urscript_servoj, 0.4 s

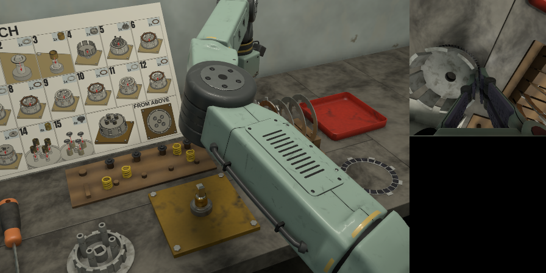R joints -11 102 95 56 78 93 32, 858 -199 33, 0 0 -100, -97 -23 0, 5. Torso joints 565. Base. Camera 167 286 538, 71 -41 -57, -51 -86 -3
servoj([-0.1846, 1.7762, 1.6512, 0.9734, 1.3578, 1.6223, 0.5550])
rq_move(243)
set_torso([0.565])
set_base([0.000, 0.000, 0.0000])

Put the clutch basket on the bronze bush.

servoj([-0.1820, 1.7967, 1.6407, 0.9622, 1.3487, 1.6434, 0.5609])
rq_move(255)
set_base([0.000, 0.000, 0.0001])
